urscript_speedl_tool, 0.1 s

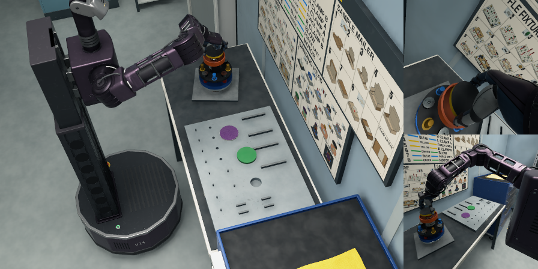R -40 1370 1529, 0 100 1, 94 0 33, 69, tips 13 -2 105, 20 79 105, 5 80 105, -9 36 47, -18 35 43. Base. Camera 1577, -5 78 62, 100 7 0

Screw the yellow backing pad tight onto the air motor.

speedl(in_tool([0.002, -0.004, 0.000, 0.00, -0.03, 0.32]), a=5)
rq_move(85)
set_thumb([0.000, 0.000, 0.000])
set_index([0.000, 0.000, 0.000])
set_middle([0.000, 0.000, 0.000])
set_ring([0.000, 0.000, 0.000])
set_little([0.000, 0.000, 0.000])
set_base([0.000, 0.000, 0.00])
